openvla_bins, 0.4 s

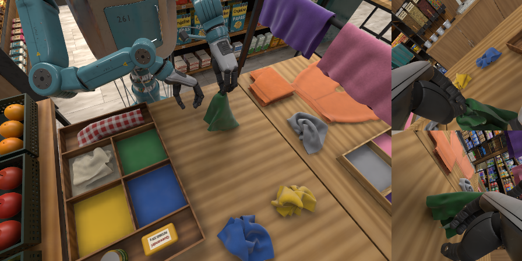R -25 -93 630, 11 79 61, 97 -21 9, 28, tips 15 26 124, 21 68 125, 4 68 125. L 86 -132 557, 6 68 73, -49 -62 61, 0, tips 14 -43 123, 19 -55 125, 4 -52 124. Base. Camera 1379, 4 -53 -85

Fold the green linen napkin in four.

149 128 134 113 103 88 74 128 128 128 128 128 128 128 128 128 128 128 128 128 128 128 0 128 128 128 128 128 128 128 128 128 128 128 128
